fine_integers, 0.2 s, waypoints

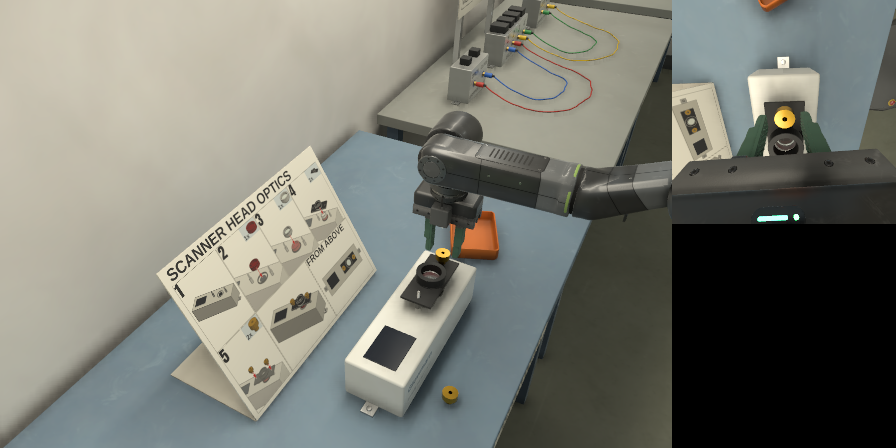R 667 32 949, 0 0 -100, -98 -18 0, 40. Base. Camera 287 805 1666, 50 -61 -62, -79 -62 -3
66692,3221,94875,-24079,20172,36,4035,0,0,0

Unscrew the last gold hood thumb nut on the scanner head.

66725,3267,94391,-24119,20118,5,4035,1,0,-1
